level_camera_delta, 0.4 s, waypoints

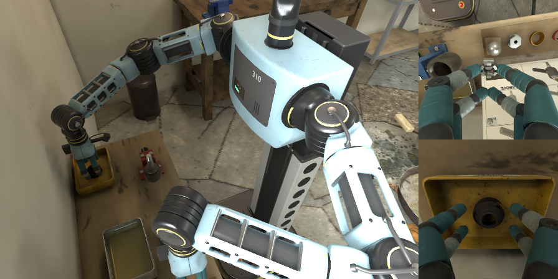R -406 738 576, 0 100 0, 40 0 -92, 59, tips 18 -38 131, 19 37 131, -19 40 131, -19 -39 132. L -41 583 191, 0 100 0, 26 0 -97, 19, tips 19 18 131, 19 -17 131, -19 -7 127, -19 7 128. Base. Camera 778, 0 72 69, 100 0 0

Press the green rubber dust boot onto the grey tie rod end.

R520430480500488499496t500502500i500498500m500496500r500503500 L500501499500500500485t500491497i503515495m500502499r500498499 B500500500
